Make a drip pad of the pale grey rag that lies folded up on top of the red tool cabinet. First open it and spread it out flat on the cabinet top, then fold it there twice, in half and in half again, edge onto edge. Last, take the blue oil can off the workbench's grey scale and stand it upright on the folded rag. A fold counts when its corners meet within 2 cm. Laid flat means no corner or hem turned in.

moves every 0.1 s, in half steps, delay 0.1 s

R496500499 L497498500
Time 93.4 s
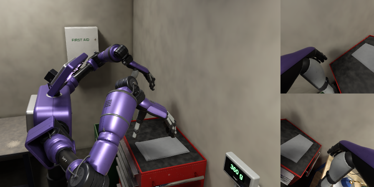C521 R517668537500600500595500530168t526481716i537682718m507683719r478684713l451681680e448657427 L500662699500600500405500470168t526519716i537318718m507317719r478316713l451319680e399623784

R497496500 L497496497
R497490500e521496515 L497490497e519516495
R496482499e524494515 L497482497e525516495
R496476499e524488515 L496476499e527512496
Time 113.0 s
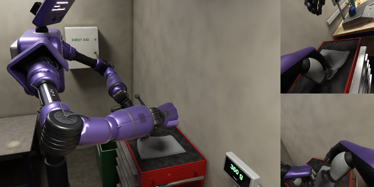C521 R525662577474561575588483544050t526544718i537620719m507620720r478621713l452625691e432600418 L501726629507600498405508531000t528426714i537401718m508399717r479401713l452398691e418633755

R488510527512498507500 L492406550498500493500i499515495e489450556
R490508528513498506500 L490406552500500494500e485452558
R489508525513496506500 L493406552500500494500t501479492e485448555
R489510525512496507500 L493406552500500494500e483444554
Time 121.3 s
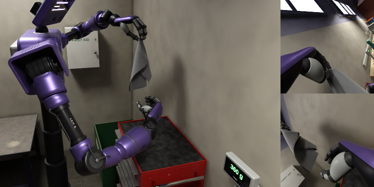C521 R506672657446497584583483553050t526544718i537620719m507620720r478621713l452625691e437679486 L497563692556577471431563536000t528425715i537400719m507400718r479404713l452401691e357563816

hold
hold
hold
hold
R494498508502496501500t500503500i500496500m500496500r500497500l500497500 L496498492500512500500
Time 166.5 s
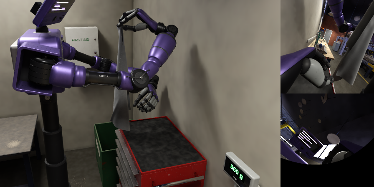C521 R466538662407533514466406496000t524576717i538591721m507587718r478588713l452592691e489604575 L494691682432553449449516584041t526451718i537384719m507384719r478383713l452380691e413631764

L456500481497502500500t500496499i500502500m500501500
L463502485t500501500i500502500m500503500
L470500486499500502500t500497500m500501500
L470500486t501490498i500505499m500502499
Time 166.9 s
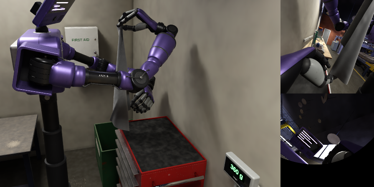C521 R466538662407533514466406496000t524576717i538591721m507587718r478588713l452592691e489604575 L484691678431553450451516585036t527448717i537386719m507386719r478386713l452382691e405635771

L469500484t500499500i500501500m500501500e509506486
L470500486t499504501
L482498493
hold
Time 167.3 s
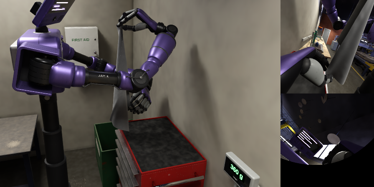C521 R466538662407533514466406496000t524576717i538591721m507587718r478588713l452592691e489604575 L479691675431553450451516585035t526448717i537387719m507387719r478386713l452382691e402635774

hold
Lt500501500
hold
hold
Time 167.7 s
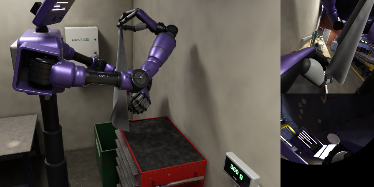C521 R466538662407533514466406496000t524576717i538591721m507587718r478588713l452592691e488604575 L479691675431552450450517585036t526449718i537387719m507387719r478386713l452382691e402635774

L496498499
L496496499
hold
L497498500
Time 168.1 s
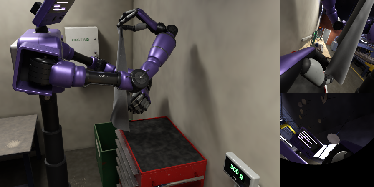C521 R466538662407533514466406496000t524576717i538591721m507587718r478588713l452592691e488604575 L479691675431552450450517585036t526449718i537387719m507387719r478386713l452382691e402635775

hold
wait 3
Lt500496500i500502500m500503500r500503500l500503500
Lt500495500i500504500m500504500r500504500l500505500
Lt500495500m500505500r500505500l500505500
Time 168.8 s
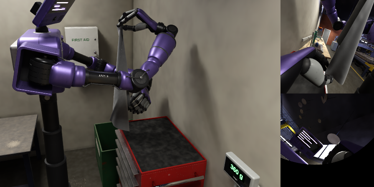C521 R466538662407533514466406496000t524576717i538591721m507587718r478588713l452592691e489604575 L479691676431552450450517585033t526447718i537388719m507388719r478388713l452384691e402635775

Lt500495500i500504500m500505500r500505500l500505500
Lt500496500i500504500m500505500r500505500l500505500
Lt500496500i500504500m500505500r500505500l500505500
Lt500496500i500504500m500505500r500505500l500505500
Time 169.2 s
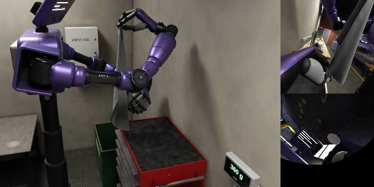C521 R466538662407533514466406496000t524576717i538591721m507587718r478588713l452592691e489604575 L479691676431552450450517585021t526442718i537393719m507395719r478394713l452391691e402635775

Lt500496500i500504500m500505500r500505500l500505500
Lt500496500i500504500m500505500r500505500l500505500
Lt500495500i500504500m500505500r500505500l500505500
Lt500495500i500504500m500505500r500505500l500505500
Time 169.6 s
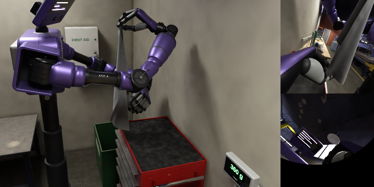C521 R466538662407533514466406496000t524576717i538591721m507587718r478588713l452592691e489604575 L479691676431552450450517585011t526437718i537398719m507401719r478400713l452397691e402635775

Lt500495500i500504500m500505500r500505500l500505500
Lt500495500i500504500m500505500r500505500l500505500
Lt500495500i500505500
Lt500495500i500505500m500505500r500505500l500505500
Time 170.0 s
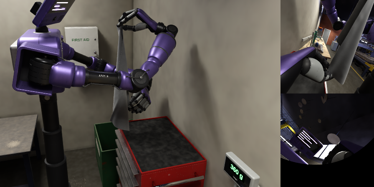C521 R466538662407533514466406496000t524576717i538591721m507587718r478588713l452592691e489604575 L479691676431552450450517585000t527430718i537403719m507407719r478407713l452404691e402635775

Lt500495500i500505500m500505500r500505500l500504500
Lt500494500i500506500
Lt500497499i500508499
Lt500491497i499506498m500503499
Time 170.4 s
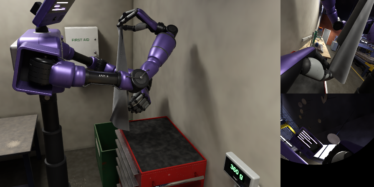C521 R466538662407533514466406496000t524576717i538591721m507587718r478588713l452592691e489604575 L479691676431552450450517585000t527430719i537405721m507411720r478412713l452408691e402635775

Lt501477492i499513495m501506497
Lt503465487i498518493m501508496
Lt504461485i498521491m501509495
hold
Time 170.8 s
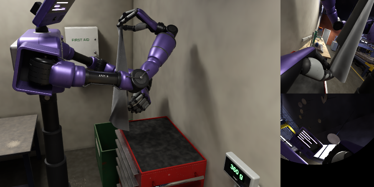C521 R466538662407533514466406496000t524576717i538591721m507587718r478588713l452592691e489604575 L479691676431552450450517585000t526428719i537406721m507412719r478412713l452408691e402635775

Li498522491
hold
hold
hold
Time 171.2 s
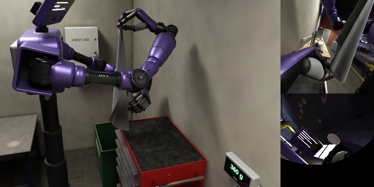C521 R466538662407533514466406496000t524576717i538591721m507587718r478588713l452592691e489604575 L479691676431552450450517585000t526427718i538405721m507412719r478412713l452408691e402635775

hold
R512500476498514499500e514496465 L497470513501492493500
R529504454497528497500e528512417 L497442529503484487500
R539504438497536497500e529522394 L499426536504478483500
R536504439497538497500 L496428533504480483500
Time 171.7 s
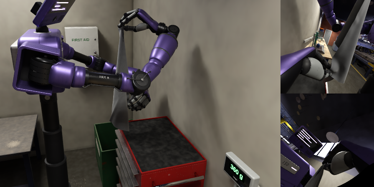C521 R469539659409535522465407501000t524576717i538591721m507587718r478588713l452592691e492606565 L479686679436556447447518583000t526427718i538405721m507412719r478412713l452408691e396633781

R535506446497536497500 L495432537503480484500
R535506449497534497500e505528416 L496432539502480486500e462472539
R535506449496532499500e496540439 L498432537500480487500e466472534
R535504446497532497500e488548458 L496432533500482487500e466476529
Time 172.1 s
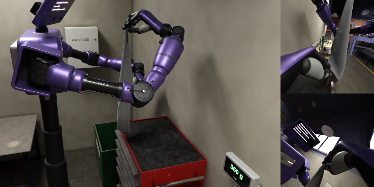C521 R479541647421539547463408516000t524576717i538591721m507587718r478588713l452592691e495616535 L480670687455567441436522574000t526426718i538405721m507413719r478412713l452408691e379622799

R534504445497532497500e485550469 L494432532500482487500e467478524
R531504448497532497500e486540457 L494432535502482486500e468478523
R531506450500530497500 L493434536502484486500e469478521
R531504450500528497500 L494434535500484487500e469480518
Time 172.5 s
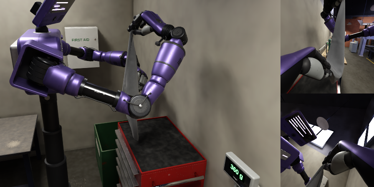C521 R488543637437543565467410528000t524576716i538592721m507587718r478588713l452592691e491626520 L481656694472573438429528565000t526426718i538405721m507413719r478412713l452408691e365614809

R531504448497530497500 L497432531502482486500e470480517
R531506448495532496500 L497434531502482486500e472478515
R528504451497532495500 L493434530502484486500e477478512
R527504452498532496500 L494432532502484486500e475480511
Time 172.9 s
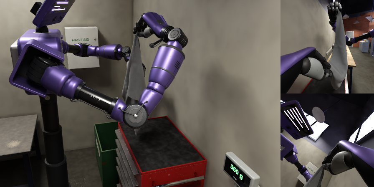C521 R496545627456547577473412539000t524576716i538592721m507587718r478588713l452592691e487627499 L482642701489577437424535555000t526426718i538404721m507413719r478412713l452408691e352606815

R529506454495532496500 L494436532502484486500e475478511
R530506452495532496500 L496436530502484486500e477480509
R528504451497532495500 L496436530502482486500
R529508454497532495500 L497440529503482487500
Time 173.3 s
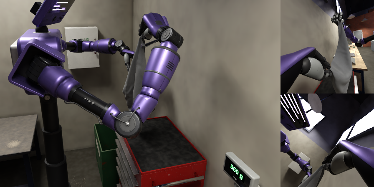C521 R505547618478551583482414548000t525577716i539592721m507588718r478588713l452592691e479626477 L483627708507578438422543545000t526426718i538404721m507413719r478412713l452408691e339598819

R538530461496532499500 L511460525507480488500
R550554466495530503500 L527480518509478489500
R558568468495530503500 L535492511509478489500
R559568471495530503500 L538494511509476489500
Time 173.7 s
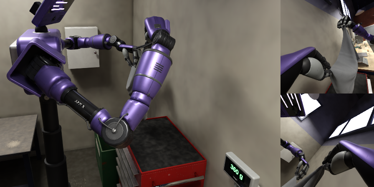C521 R516555610499554584495416554000t525577716i539592721m507588718r478588713l452592691e468628460 L488620714524580445419548534000t526426718i538404721m507413719r478412713l452408691e335592820

R547558472495528503500e465500455 L531492510509478489500e529480503
R539550475495526503500e471492460 L521490510507480488500e530482502
R536548476494526500500e477490468 L519490508509480489500e532500496
R541550477493524502500e482492475 L523496506509480489500e539524494
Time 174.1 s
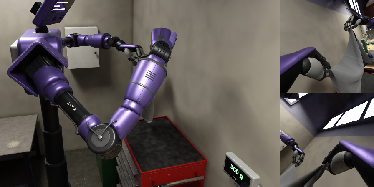C521 R528569604515557581510418556000t525577716i539593721m507588718r478588713l452592691e457626446 L496619717538581455418552524000t526426718i539404721m507413719r478412713l452408691e335587821

R543552476495526503500e485488477 L529496503509482489500e546540489
R550556474495528503500e485484477 L532498506511480491500e553554487
R550560472493530502500e487480478 L532496509509478489500
R550562472493532502500e493490489 L532494509510476488500
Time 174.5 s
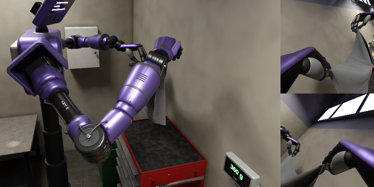C521 R540581598529561574524420556000t525577716i539593721m507588718r478588713l452592691e449619435 L504617720550580467419556514000t526426718i539404721m507413719r478412713l452408691e340596819

R549562473493532502500e502514507 L533496507510476488500
R552562476493532502500e512566542 L536496507510476488500
R556564474493532502500e516600565 L538496508510476488500
R556566477492532504500e518602572 L538496508512476489500
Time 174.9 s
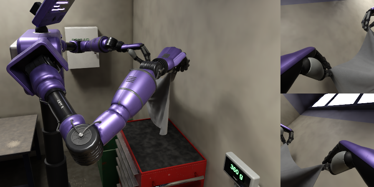C521 R553595592544564563539423551000t525577716i539593721m507588718r478588713l452592691e445628436 L513616723561577482422563504000t526426718i539404721m507413719r478412713l452408691e349605816

R556564477492532504500e521588575 L538498511511476491500
R551554486493528502500e528572576 L538504511509480492500
R548540499494520500500e535556574 L541516513507488495500
R545532509494514500500e539544572 L542524515504492498500
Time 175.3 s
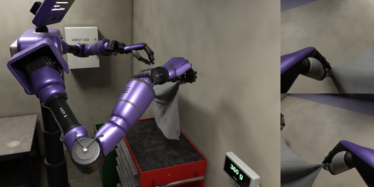C521 R566608587553568551551426545000t525577716i539593721m507588718r478588713l452592691e446642447 L522615727568573497426568496000t526426718i539404721m507413719r478412713l452408691e359613811

R543528510497512500500e536540572 L544524516504494498500
R542528509497514500500e533540572 L541522513503494497500
R542528509498514499500e533538572 L540520515503494497500
R542528509498512499500e530538573 L540520515503494497500
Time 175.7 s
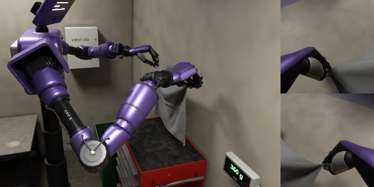C521 R576615588557569544556428541000t525577716i539593721m507588718r478588713l452592691e450649457 L532621730568573501427568494000t526426718i539404721m507413719r478412713l452408691e366616808

R543530510500512500500e529536574 L541524516503494497500
R545528512500514500500e528532576 L542524515503494497500
R543530510500514500500 L541524513503492497500
R542528509498512499500 L539520512503492497500
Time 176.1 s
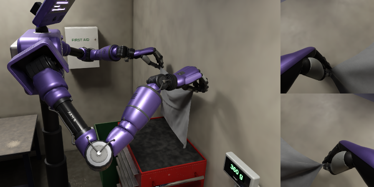C521 R587622590560570538560429536000t525577716i539593721m507588718r478588713l452592691e453656467 L542626734569573506428569492000t526426718i539404721m507413719r478412713l452408691e372620804

R542528509498512499500 L538522514503494497500
R530518507 L526514509503496497500
R509508505500504500500 L509508505
hold
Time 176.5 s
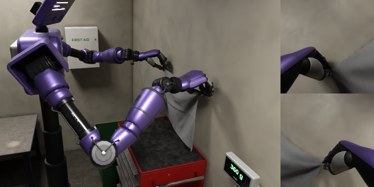C521 R596628591562571534562429533000t525577716i539593721m507588718r478588713l452592691e455659474 L550630737569572509429569491000t526425718i539404721m507413719r478412713l452408691e375623801

hold
hold
R500500503498502499500
hold
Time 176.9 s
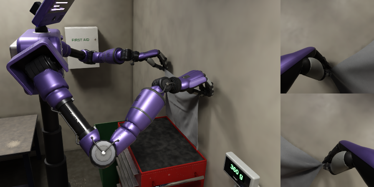C521 R595627591562570534562429533000t525577716i539593721m507588718r478588713l452592691e454659474 L549629737570571509429570491000t526425718i539404721m507413719r478412713l452408691e375623800

R497498500
hold
hold
hold
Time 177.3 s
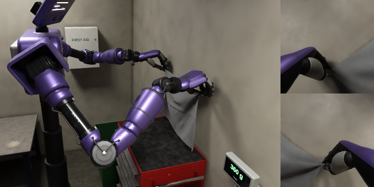C521 R595628591563570533562429533000t525577716i539593721m507588718r478588713l452592691e455660475 L549629737569571509429570491000t526425718i539404721m507413719r478412713l452408691e375624800

hold
hold
hold
hold
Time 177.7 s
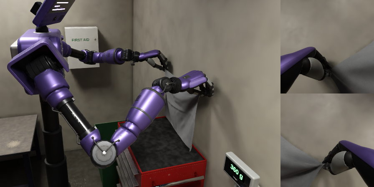C521 R595628591563571533562429533000t525577716i539593721m507588718r478588713l452592691e455660475 L550630737569571509429570491000t526425718i539404721m507413719r478412713l452408691e375624800

hold
hold
hold
hold
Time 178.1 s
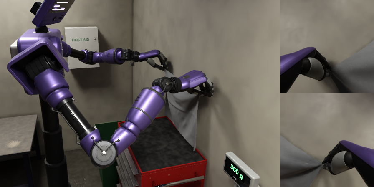C521 R595628591563570533562429533000t525577716i539593721m507588718r478588713l452592691e455660475 L550630737569571509429570491000t526425718i539404721m507413719r478412713l452408691e375624800

hold
hold
hold
hold
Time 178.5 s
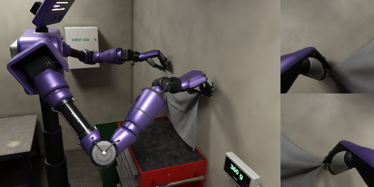C521 R595628591563570533562429533000t525577716i539593721m507588718r478588713l452592691e455660475 L549629737569571509429570491000t526425718i539404721m507413719r478412713l452408691e375624800

hold
hold
hold
hold
